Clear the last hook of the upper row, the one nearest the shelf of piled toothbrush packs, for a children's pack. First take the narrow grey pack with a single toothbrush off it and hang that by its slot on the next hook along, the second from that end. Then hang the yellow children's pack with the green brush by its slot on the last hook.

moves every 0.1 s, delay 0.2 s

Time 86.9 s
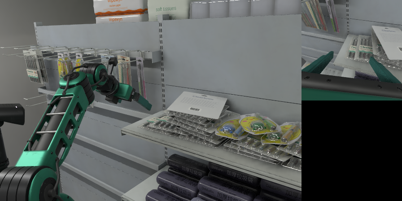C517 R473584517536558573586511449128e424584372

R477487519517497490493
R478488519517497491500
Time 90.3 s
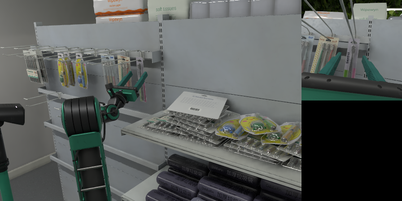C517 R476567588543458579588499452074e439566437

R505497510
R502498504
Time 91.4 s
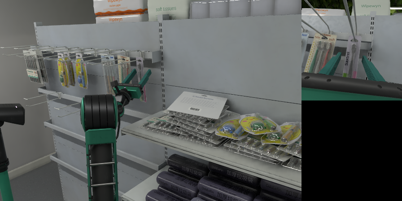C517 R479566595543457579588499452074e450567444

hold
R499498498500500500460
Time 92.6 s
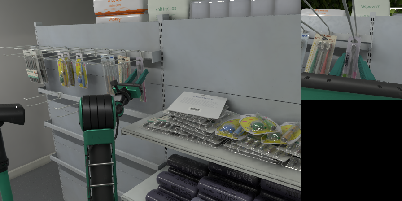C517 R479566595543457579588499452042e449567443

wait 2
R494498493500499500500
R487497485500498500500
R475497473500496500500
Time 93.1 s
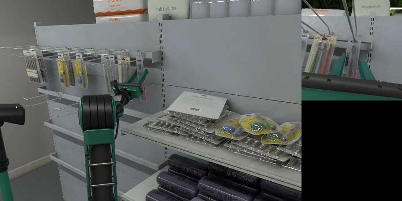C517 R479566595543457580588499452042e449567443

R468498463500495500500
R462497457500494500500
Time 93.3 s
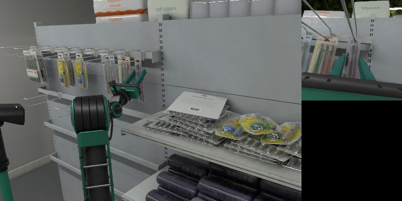C517 R476566591542457580589499454042e444566440

R460496455500493500500
R460496457499493500500
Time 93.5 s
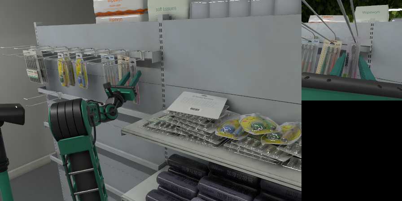C517 R469566583538457582590499457042e432567432

R461497457499493500500
R466498461500495500500
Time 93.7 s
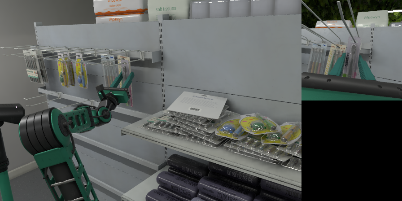C517 R461565574534457583592499462042e418570421

R470498466500497500500
R477497475
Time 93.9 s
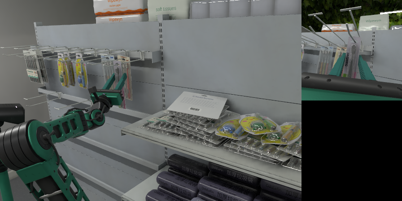C517 R453565566530457585594499466042e409574409

R481493478
R484491480
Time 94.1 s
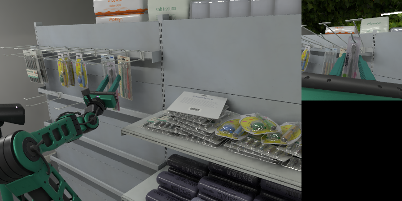C517 R449565561529457586595499468042e404578401

R483489481
R480490485
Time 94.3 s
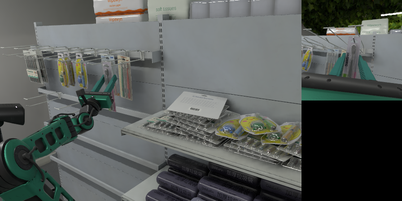C517 R444563556529457586595499468042e402581395

R473491491
R467494507
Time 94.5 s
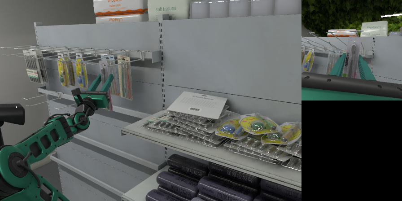C517 R441561552529457586595499468042e400583391

R461497522
R462500531e488489547
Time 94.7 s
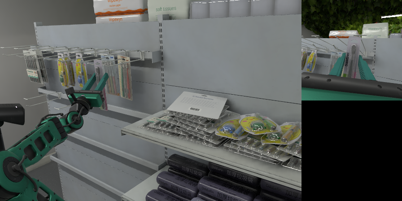C517 R435560551529457586595499468042e399585388

R469501529e481495545
R477501527e478500541
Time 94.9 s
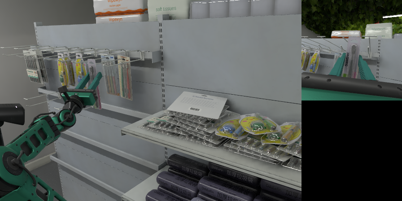C517 R428560557529458586595499468042e396585393

R486501522e477504536
R493501513e485502527
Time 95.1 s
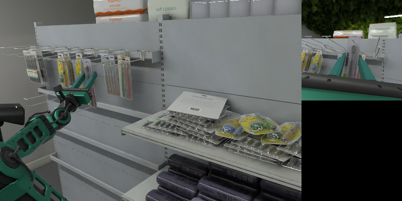C517 R422560563529457586595500467042e392585399

Re495498519
R498499500
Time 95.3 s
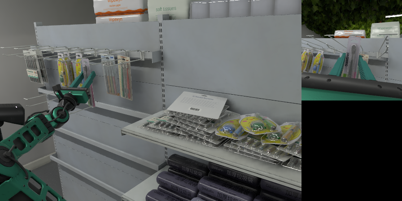C517 R420560568529457585595500467042e386587405

hold
hold
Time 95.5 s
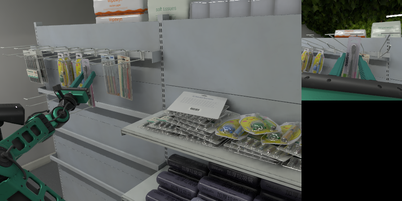C517 R420561569529457586595499468042e384588406

hold
R499500499
hold
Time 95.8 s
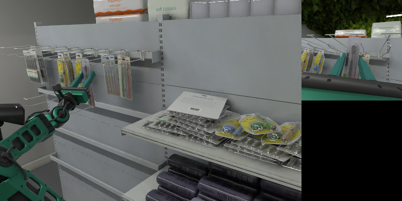C517 R420560568529457586595499468042e384587406

hold
hold
R500501502
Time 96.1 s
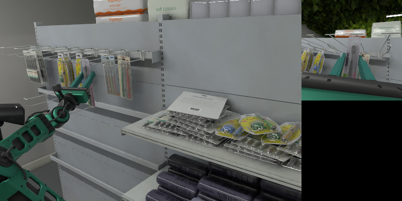C517 R420561569529457586595499468042e384587406

R502503505
R504504507
R504504507
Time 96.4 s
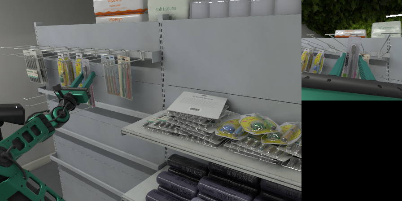C517 R420561569529457586595499468042e384587406

R504505507
R504505506
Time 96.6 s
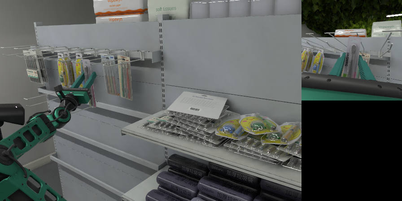C517 R421562570529457586595499468042e384587408

R505504505
R504503505
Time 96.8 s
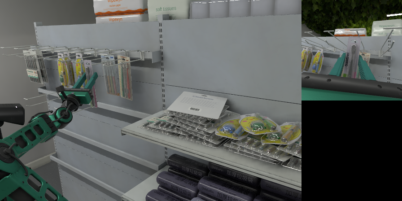C517 R421563572529457586595499468042e384587410

R502502503
hold
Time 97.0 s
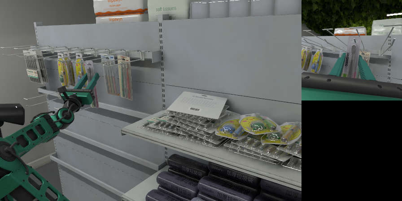C517 R423564573529457586595499468042e384586412

hold
hold
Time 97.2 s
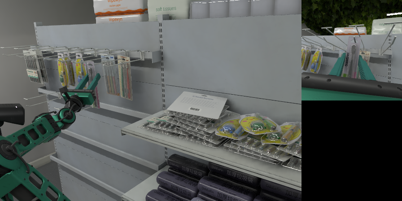C517 R424564575529457586595499468042e384586413

R504501505
R510503512500502500500
R517503520500504500500
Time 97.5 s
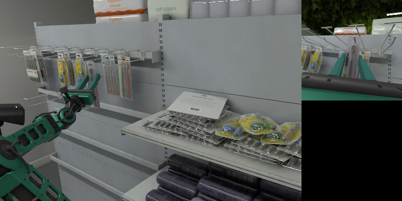C517 R424565575529457586595499468042e384586413

R519501523500505500500
R519501522500504500500e492502544
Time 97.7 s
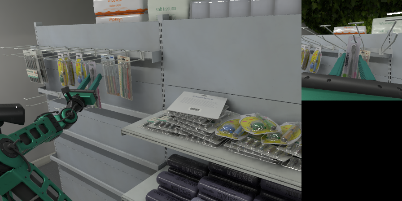C517 R426565577530457585594499467042e384586416

R512502514499502500533e493504534
R506502507
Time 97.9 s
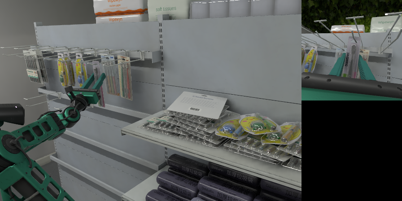C517 R430565582533457584593500463042e382586423

hold
hold
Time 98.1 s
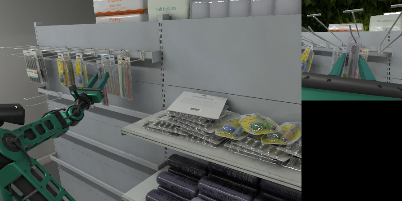C517 R433566585534457583592500462042e380587428

hold
hold
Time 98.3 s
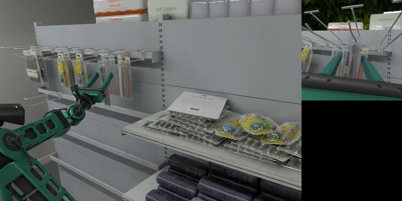C517 R434566586535457584592500462075e380587428

hold
hold
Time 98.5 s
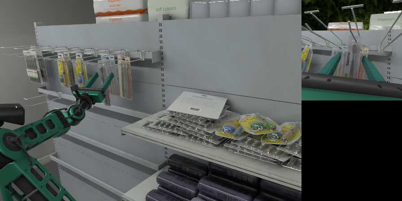C517 R434566586535458584592500462075e380587428

hold
R498499497
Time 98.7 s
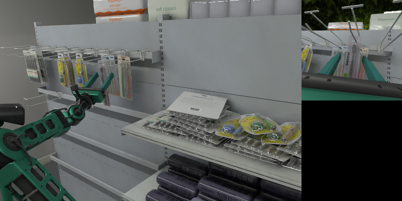C517 R434566586535458584592500462075e380587428

R493500489500497499500
R489503478500493499500e512492487
R491506466499489500500e508497473
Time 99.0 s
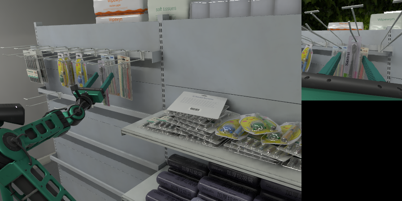C517 R434566586535458584592500462075e380587428

R497507460497487500500e500504466
R508505456494488500500e510500463
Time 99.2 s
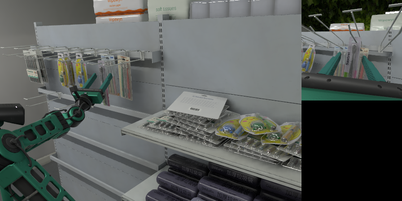C517 R433567584532457585593499464075e382586423

R519504458492489500500e533487463
R526505458491490500500
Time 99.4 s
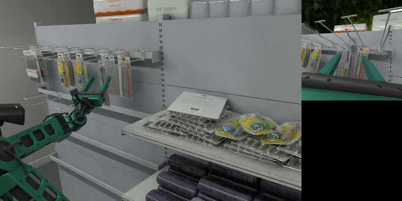C517 R431569574522459588597499475075e381588413

R529506459489491500500
R532505460487493500500
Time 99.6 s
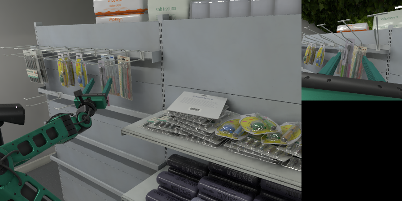C517 R435569565516464592598498482075e384588402

R536502461486495501500
R540499463486498501500
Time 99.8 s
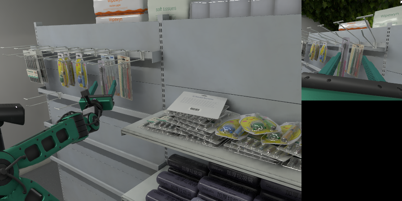C517 R441571557510470595599497488075e393587393

R542497465485500501500e522491497
R545496467484502501500
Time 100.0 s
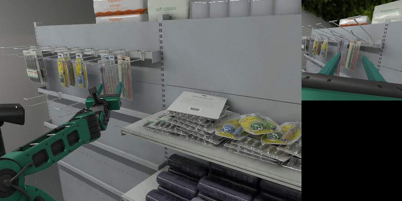C517 R448572549507479598600497492075e399586385

R546495467483503501500
R545496468483503501500
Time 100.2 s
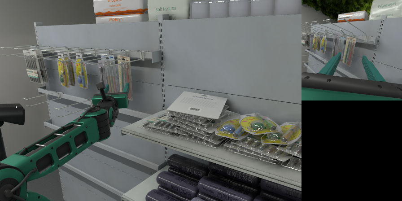C517 R454571543507486599600497493075e401587382

R546497468483503500500
R545497467484504500500
